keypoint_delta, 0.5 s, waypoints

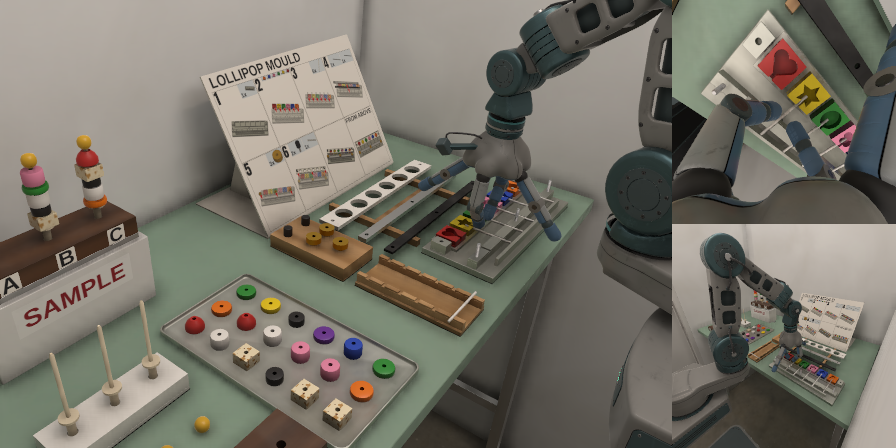R 285 521 901, -2 100 2, 60 0 80, 15, tips 0 -17 157, 124 0 139, 0 17 157, -124 0 138. Base. Camera 1434, 2 52 85, 100 -4 0

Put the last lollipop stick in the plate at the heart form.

R482483457512498487493500498t500499500i500500500m500500500r500500500 B500500500
